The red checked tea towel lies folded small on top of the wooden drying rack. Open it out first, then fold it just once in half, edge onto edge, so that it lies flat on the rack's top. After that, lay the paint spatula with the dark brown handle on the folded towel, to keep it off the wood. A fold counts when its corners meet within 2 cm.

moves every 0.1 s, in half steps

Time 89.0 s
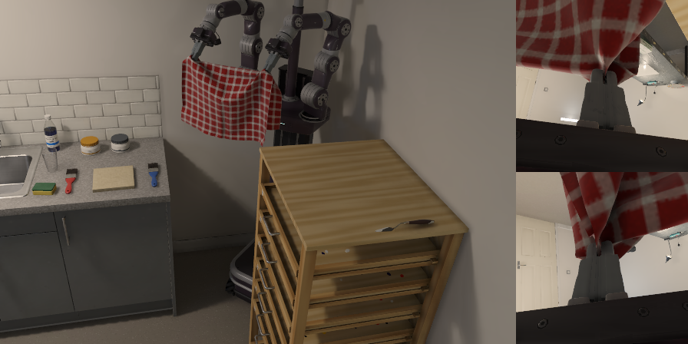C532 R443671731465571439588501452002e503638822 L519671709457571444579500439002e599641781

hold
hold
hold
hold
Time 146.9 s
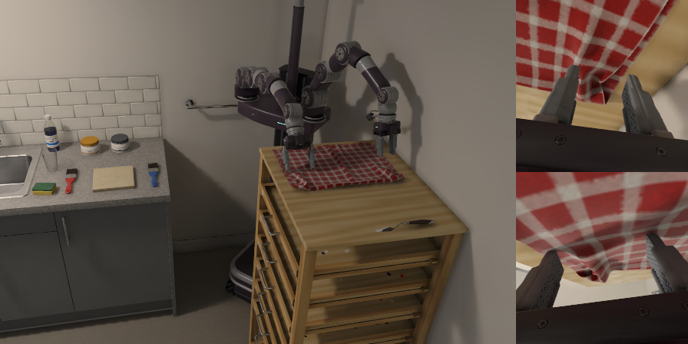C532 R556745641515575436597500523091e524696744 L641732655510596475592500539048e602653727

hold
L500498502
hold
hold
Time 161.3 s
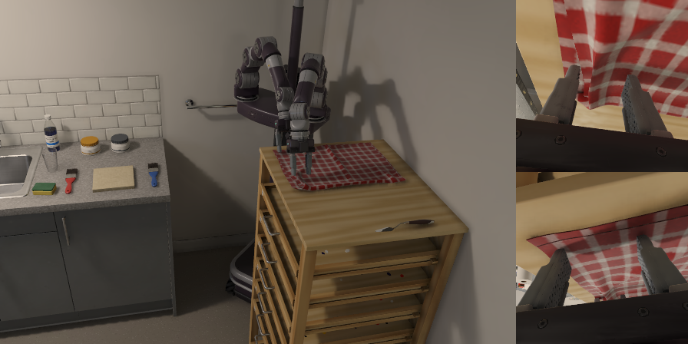C532 R547745677512585448597500522073e519663764 L555742626509591460597500522047e565663712

L500516502
hold
R499502504500500500503
hold
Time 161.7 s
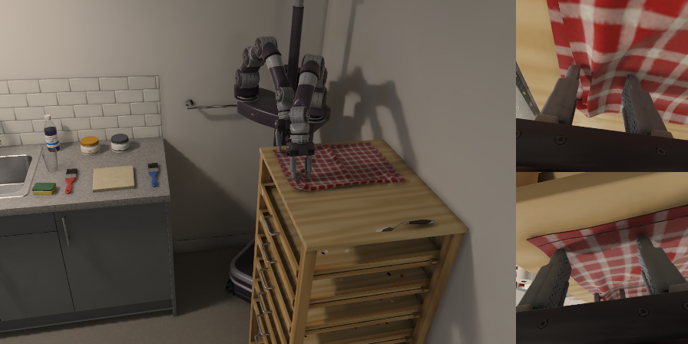C532 R547745677512585448597500522073e519663765 L555744626509591460597500522047e565664711

hold
R499502504500500500497
hold
hold
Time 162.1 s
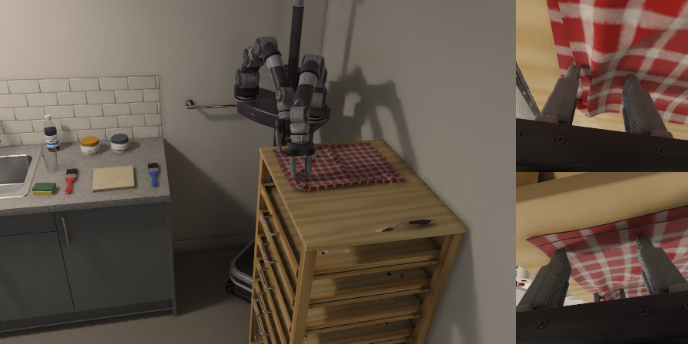C532 R547745677512585448597500522073e519663765 L555744626509591460597500522047e565664711

hold
L499498504
L499500504
L499502504
R499502504502500498503 L499504504
L499504504
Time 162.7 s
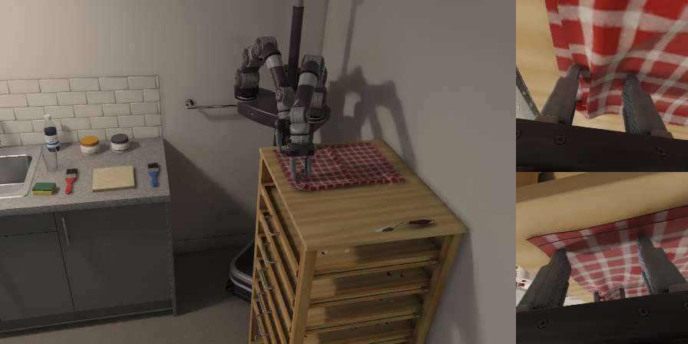C532 R547745677512585448597500522074e519663764 L555745626509591460597500522047e565664711

L500502502
R499502504500500500497 L499504504
L499506504
R500502502 L500498502
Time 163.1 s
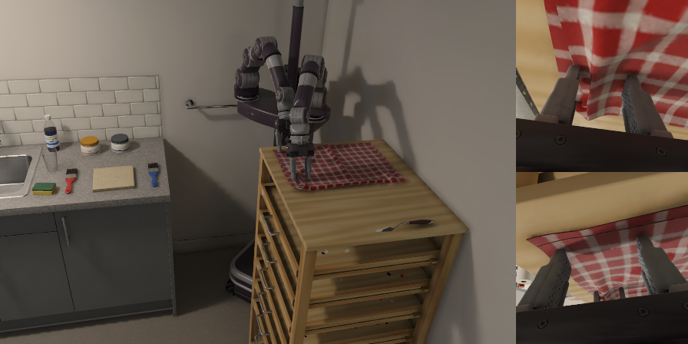C532 R547745677512585448597500522073e519663764 L555745626509591460598500522047e565664711

hold
hold
hold
R499502504500500500503
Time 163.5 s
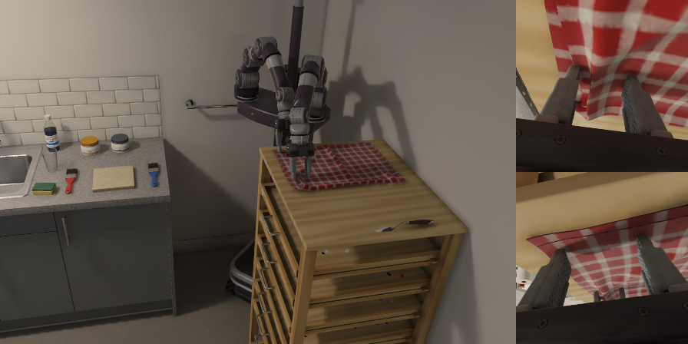C532 R547745677512585449597500522073e519663764 L555745626509591460597500522047e565664711

hold
R500502502
R500502502500500498497
L497500504500500500505
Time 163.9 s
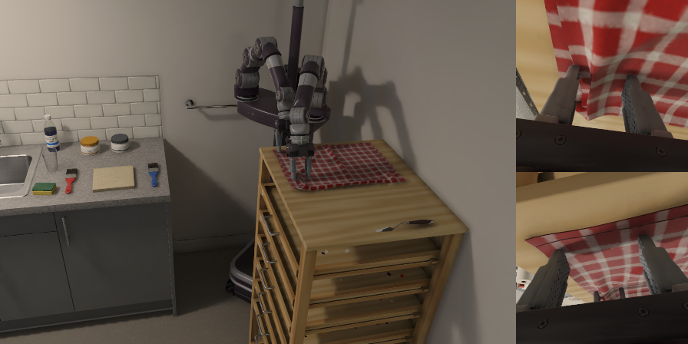C532 R547745677512585448597500522073e519663764 L555745626509591460597500522047e565664711

L496500503
R499502504 L494500501500500500505
L494500501
L494500501500500500505
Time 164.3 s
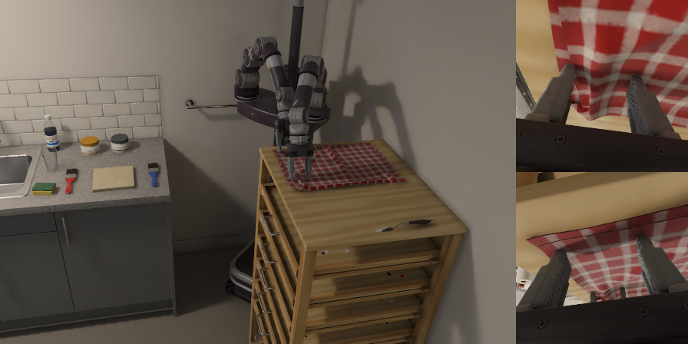C532 R547745677512585448597500522073e519663764 L554745626509591460598500522062e565664710

L492500501
R499502504500500500503 L492500501500500500506
L492500501
hold
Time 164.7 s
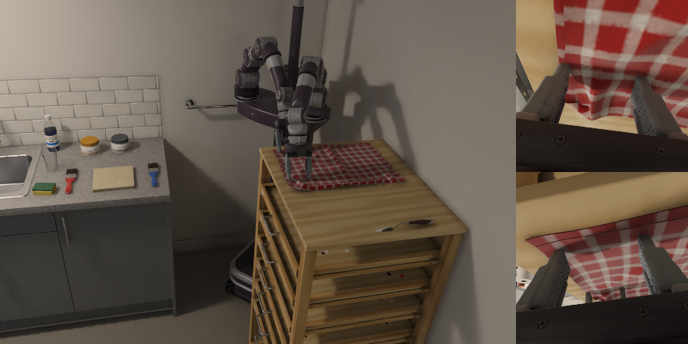C532 R547745677512585448597500522076e519663764 L553745626509591460597500522068e564665710

R500502502500500498497 L496500503
hold
hold
R499502504
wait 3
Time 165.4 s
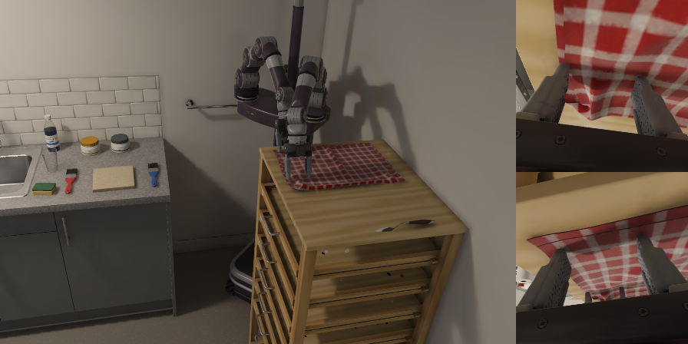C532 R547745677512585448597500522073e519663764 L553745626509591460597500522068e564665710

R499502504502500500503
hold
hold
R497502504500500500497
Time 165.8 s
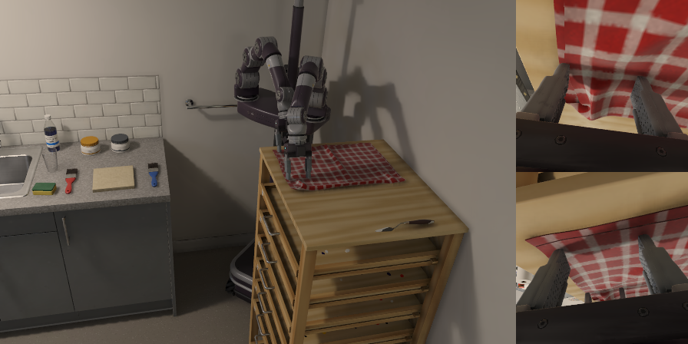C532 R547745677512585449597500522076e519663764 L553745626509591460597500522068e564665710

L498498502
L495496493498500500500
L490492485498502500500
L487492476496504499500
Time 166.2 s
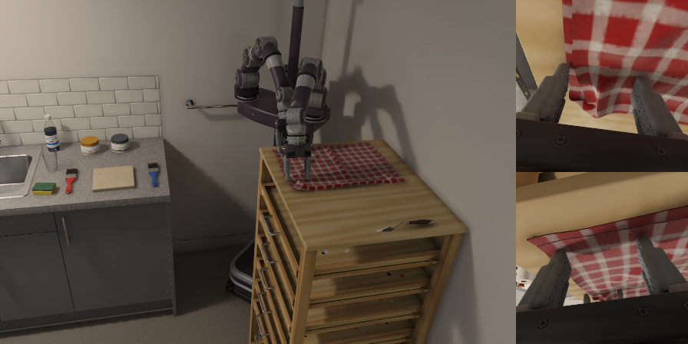C532 R547745677512585448597500523073e519663764 L552745623509591460598500521068e563666709

L486494472494504499500
L486498470496506497500
R499502504500502498503 L486496470496506499500
L486496470494506499500
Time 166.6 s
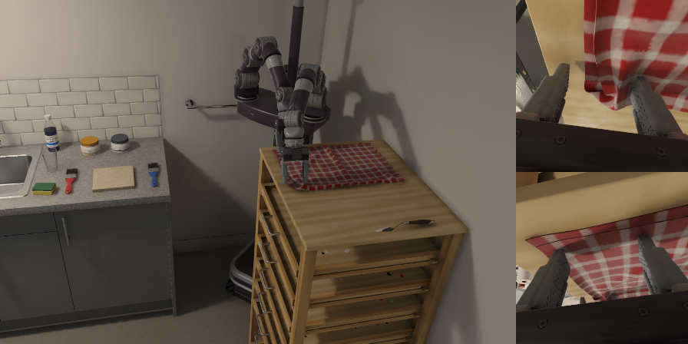C532 R547745677512585448598500522076e519663765 L549744616508590457598500517068e562671705

R499502504500500500500 L486496470494506499500
R499502504500500500497 L484496470494504499500
L484496470494504499500
L486498472496506499500
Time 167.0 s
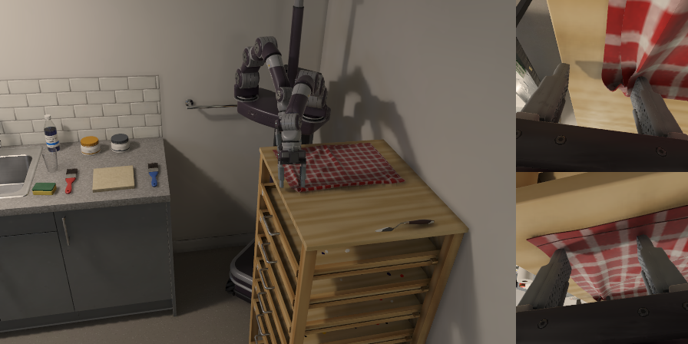C532 R547745677512585448598500522073e519663765 L546744609507588454599499514068e560677701

L488496472496506501500
L491486475496504501500
L496472481496504499500
L505456495496504499500
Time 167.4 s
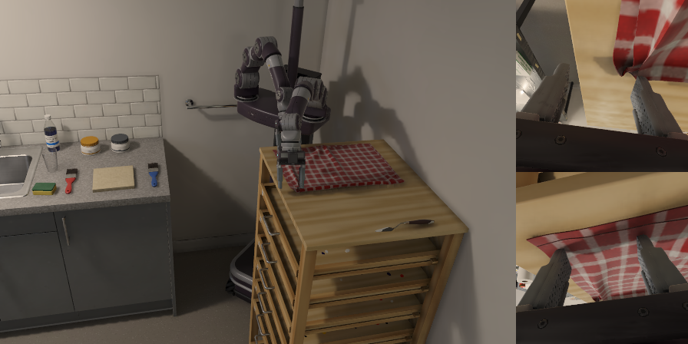C532 R547745677512585448598500522073e519663765 L544741603505588452599500510068e560683698

R499502504500500500503 L517442508496502499497
L533444529500500500497
L549454545502500500496
R499500504500500498497 L561466557504500501500
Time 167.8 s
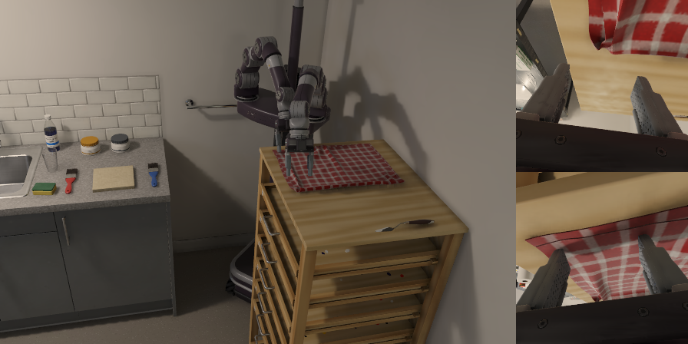C532 R547745677512585448598500522075e519663765 L553730609505587451600500510068e564672703

R499502504 L566472563506502501500
L570476566506502499500
L572478568506500499496
L570478568508500499500
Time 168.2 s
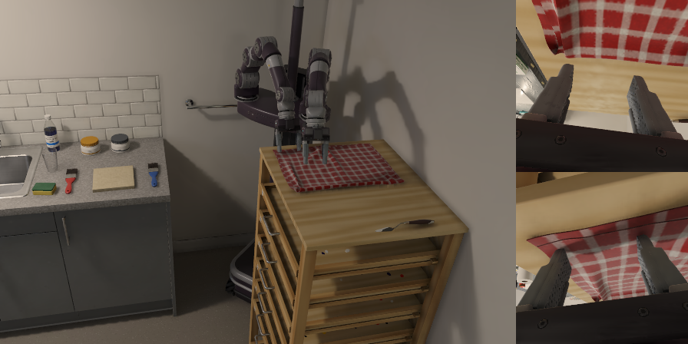C532 R547745677512585448598500522073e519663765 L568725623504589454600500508060e572658715

L568478567
R499502504502500500503 L570478568506502499500
L568478566506502499496
R500502502500500500497 L561480559506500501500
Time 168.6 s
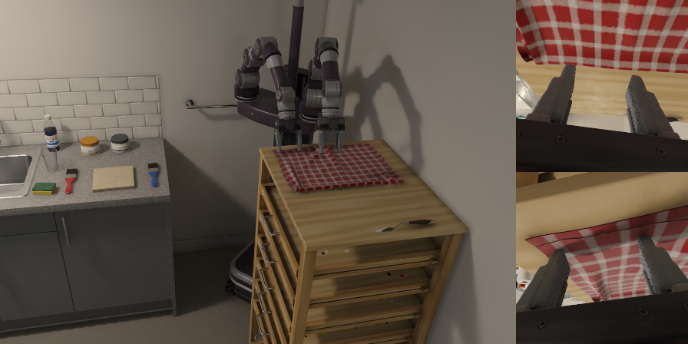C532 R547745677511585449598500522076e519663764 L581721635503590457600500507056e579649727

L546484546506500501500
L525490527
hold
L500500502
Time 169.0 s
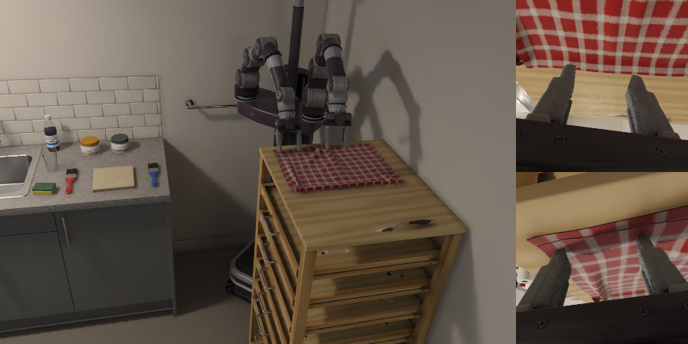C532 R547745677511585448598500522073e519663764 L587719641503591459600500507056e581647731

hold
R499502504500500498503
hold
hold
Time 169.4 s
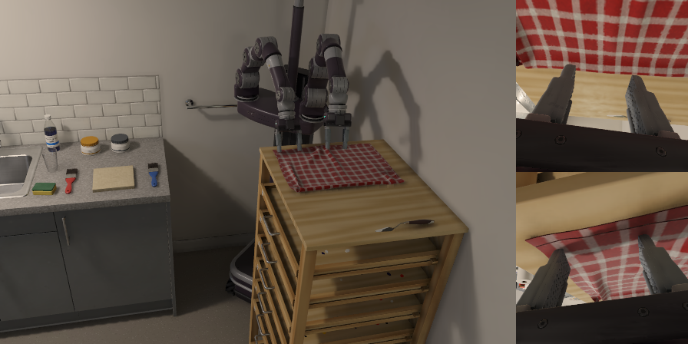C532 R547745677512585448598500522076e519663764 L587720641503591459600500507056e581647731

R497478506
R494458511502500500500
R483446524506500501500
R469446538510502501500 L499496506
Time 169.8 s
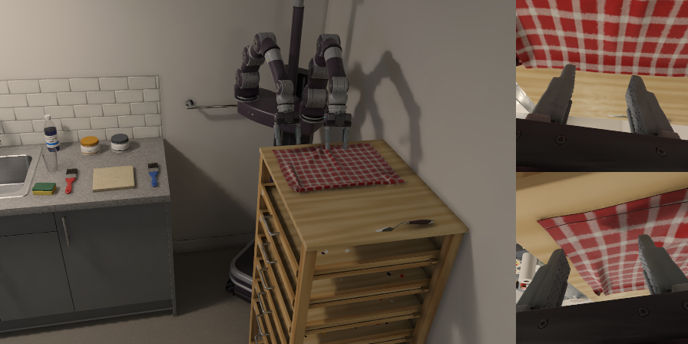C532 R546739679512586450598500522076e517659768 L587720641503591459600500507056e581647731

R452452554518504504500
R439464565524506505500
R442472559524506505500
R456480545518504504500
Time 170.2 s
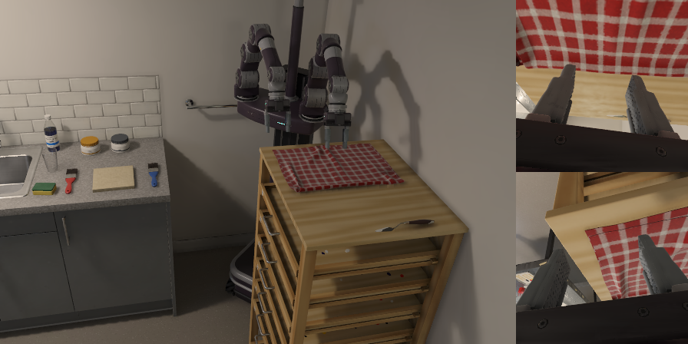C532 R533730692507593463598500518076e511652775 L587720641503591459600500507056e581647731

R476488525510502503500
hold
hold
R499500504502500500500
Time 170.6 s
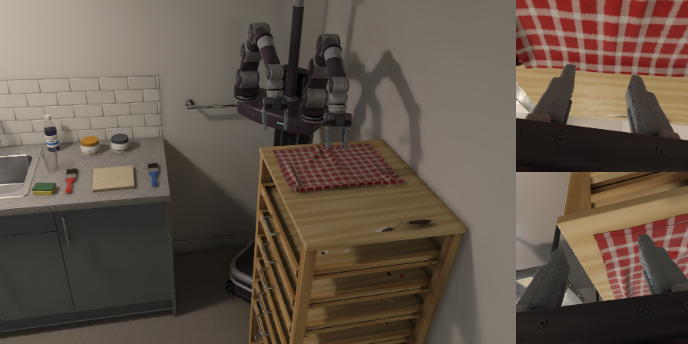C532 R532729693506594466598500518076e510651776 L587720641503591459600500507056e581647731

hold
hold
hold
hold
E494500
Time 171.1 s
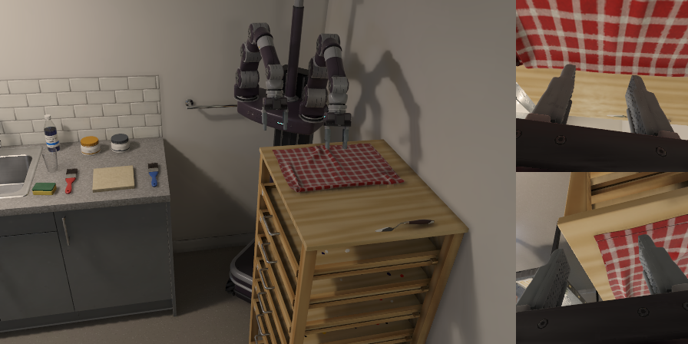C532 R531729694506594467598500518076e510651776 L587720641503591459600500507056e581647731

E474501
E445501
E413502
E384502
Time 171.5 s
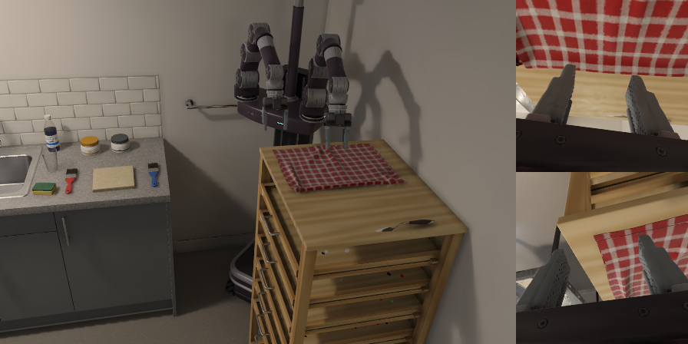C532 R532729694506594467598500518076e510651776 L587720641503591459600500507056e581647731

E362503
E347503
E344504
E350504
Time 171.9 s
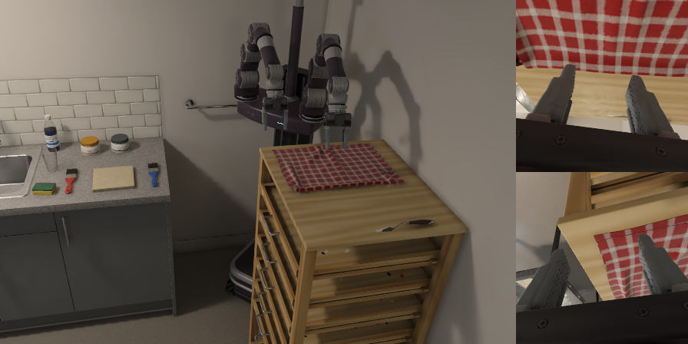C532 R531729694506594467598500518076e510651776 L587720641503591459600500507056e581647731

E367503
E391502
E423501
hold
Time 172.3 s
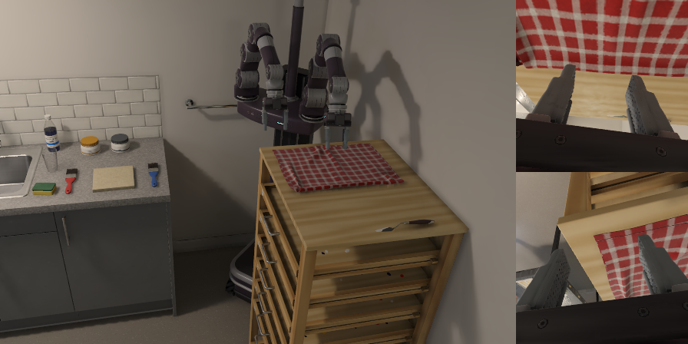C532 R531729694506594467598500518076e510651776 L587720641503591459600500507056e581647731

hold
hold
hold
hold
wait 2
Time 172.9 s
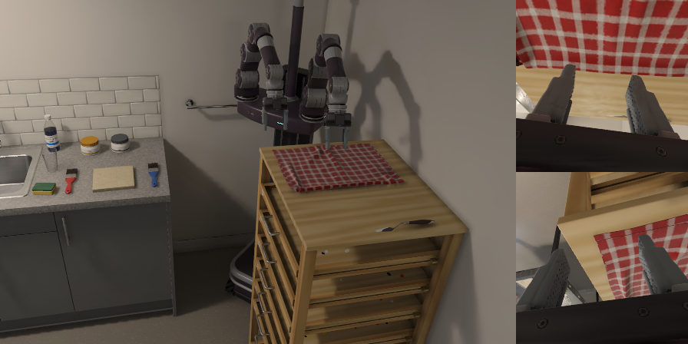C532 R531729694506594467598500518076e510651776 L587720641503591459600500507056e581647731

R477498512500510500500
R454498519503522499500
R438500524504530499500
R428500528506534500500
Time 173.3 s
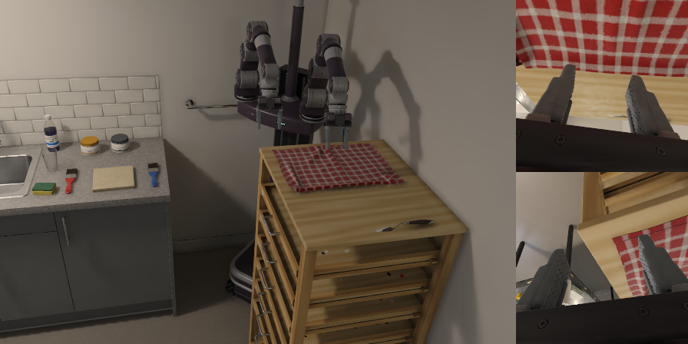C532 R525729696503594467600499507076e508649778 L587720641503591459600500507056e581647731

R426500529506534500500
R426500527504534499500
R428502530504534499500
R427504532506534500500
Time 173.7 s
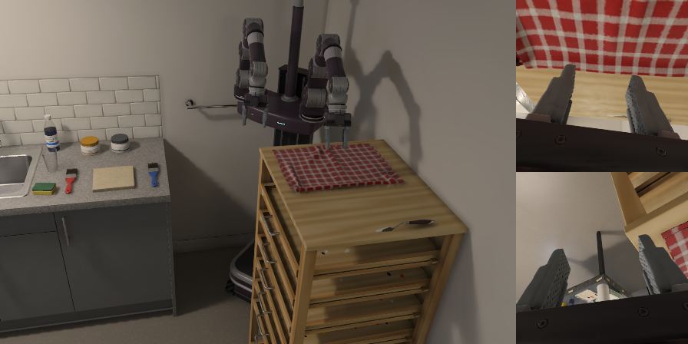C532 R508730702495596472598498478076e503647782 L587720641503591459600500507056e581647731

R427508533506536500500
R428510534505536497500
R428512534505534497500
R430514535505534497500
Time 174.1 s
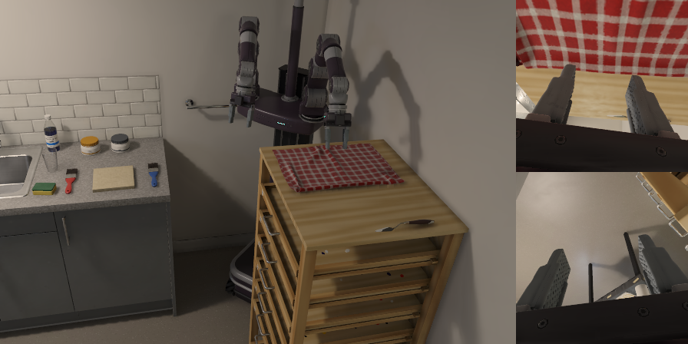C532 R494732707491597477590498457076e499647784 L587720641503591459600500507056e581647731

R432518537503536497500
R431522539503536497500
R433524540503534497500
R435528540503534497500
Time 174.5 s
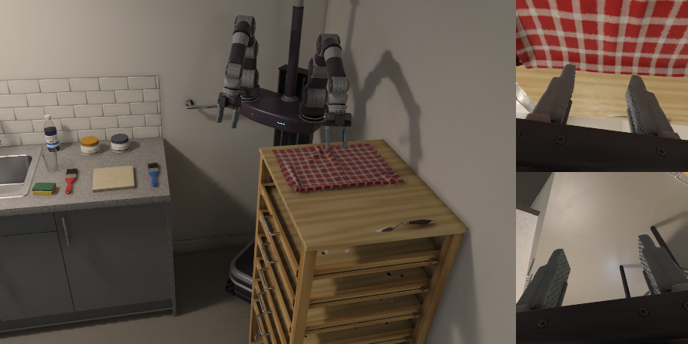C532 R479736714488598482576497435076e494647785 L587720641503591459600500507056e581647731

R435530540503534497500
R434530542503536497500
R434528542502536494500
R434528542502536494500
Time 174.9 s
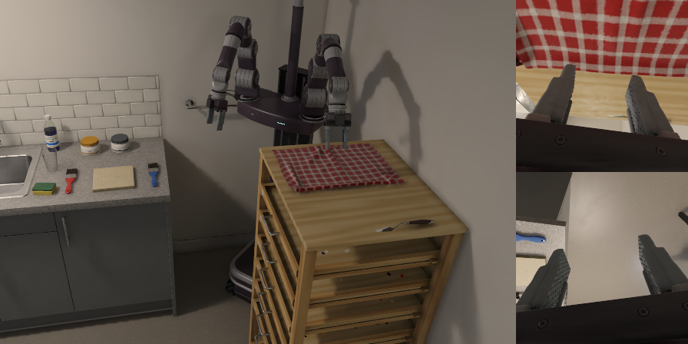C532 R465743722488598487556496417076e489648785 L587720641503591459600500507056e581647731

R435530540501534496500
R435530540503534497500
R437530541503534497500
R437530541501536496500
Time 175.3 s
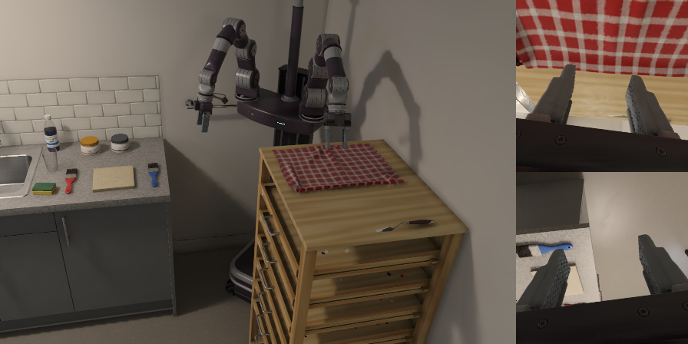C532 R451749730489599492533496406076e482650784 L587720641503591459600500507056e581647731

R435528540501536496500
R437528541503534497500
R437530541503534497500
R437532541501534496500
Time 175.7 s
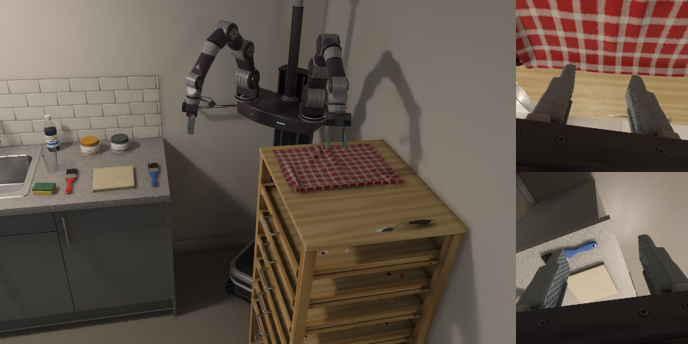C532 R436757739492600496503497400076e473654783 L587720641503591459600500507056e581647731

R440532538501534496500
R442534536501534496500
R444536537501536498500
R447538536501536498500
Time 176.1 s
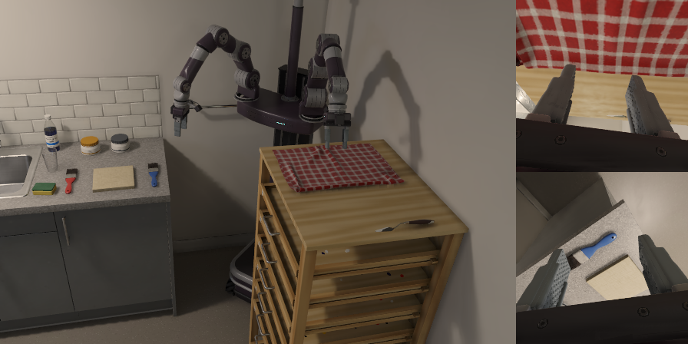C532 R425763746495600499481498402076e463659782 L587720641503591459600500507056e581647731

R449540534501534498500
R450542532501534498500
R452544531501534498500
R455546530500534500500
